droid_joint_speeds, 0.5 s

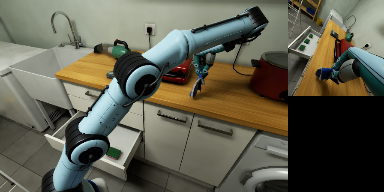R joints 86 34 2 49 37 105 -109, 418 -682 645, 5 -8 -100, 88 47 0, 0, tips 18 45 149, 26 62 150, 5 62 149, -15 57 144, -33 60 130. Camera -63 -197 1000, 73 -29 -62, -38 -92 -2

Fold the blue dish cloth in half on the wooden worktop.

[0.06, -0.20, 0.08, 0.23, 0.00, -0.47, 0.47, 1.00, 0.000, 0.000, 0.000, 0.000, 0.000, 0.000, 0.000, 0.000, 0.000, 0.000, 0.000, 0.000, 0.000, 0.000, 0.000]
